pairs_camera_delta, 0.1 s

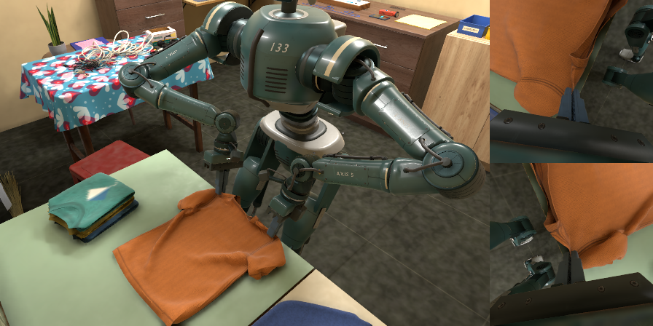R -73 80 1065, -12 94 31, -81 9 -58, 3. L 74 178 932, -34 80 50, 60 -23 77, 3. Base. Camera 738, -1 -79 -61

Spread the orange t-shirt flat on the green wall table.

R: position x=+0 y=+0 z=+1 rotation rx=+0.0 ry=+0.6 rz=+0.5 grip=+3 | L: position x=+1 y=+0 z=+0 rotation rx=+0.0 ry=-0.4 rz=-0.3 grip=+3 | base forward=+0 left=+0 turn_left=+0.0
